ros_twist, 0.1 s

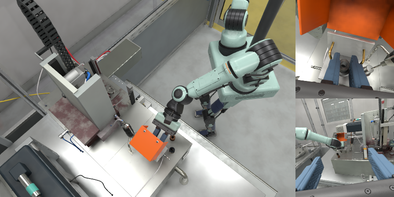R 240 -88 325, 47 88 -7, 88 -47 0, 94. L 466 479 88, 54 65 -53, 77 -64 -1, 22. Camera 465 737 955, 2 -47 -88, -100 6 -5

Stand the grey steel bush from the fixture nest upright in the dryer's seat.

right_twist: {linear: {x: 0.000, y: 0.000, z: 0.000}, angular: {x: 0.00, y: 0.00, z: 0.00}}
right_gripper: {position: 0.094}
left_twist: {linear: {x: 0.007, y: 0.002, z: -0.006}, angular: {x: -0.14, y: 0.08, z: 0.01}}
left_gripper: {position: 0.000}
